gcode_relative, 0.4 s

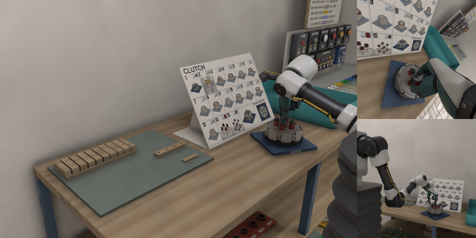R 489 -363 102, 0 0 -100, 61 -79 0, 12, tips 15 28 124, 15 66 125, 7 45 68, -10 40 60, -22 40 54. Base. Camera -14 593 512, 68 -63 -37, -68 -73 -1

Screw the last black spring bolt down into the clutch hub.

G91 G1 X1.4 Y0.8 Z-0.5 A-0.1 B0.0 C44.0 S9.8
M100 (index) 0.4 -1.0 0.1
M100 (middle) -0.9 -0.9 3.1
M100 (ring) 0.1 -0.2 1.5
M100 (little) 0.6 -1.2 4.1
